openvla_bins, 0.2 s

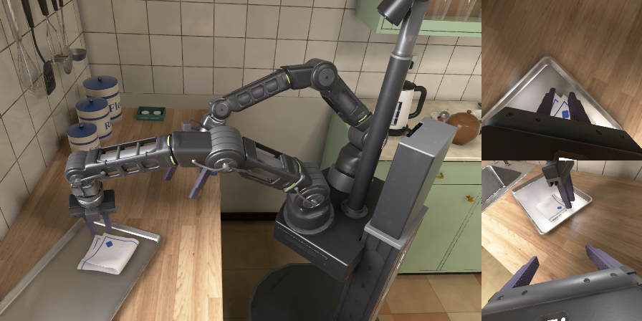R -184 76 1128, -46 88 7, -73 -42 54, 110. L -401 194 1058, -10 67 73, 97 -11 24, 31. Camera 824, 5 -81 -58

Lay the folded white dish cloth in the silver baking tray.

128 128 128 128 128 128 255 134 128 128 128 155 146 80
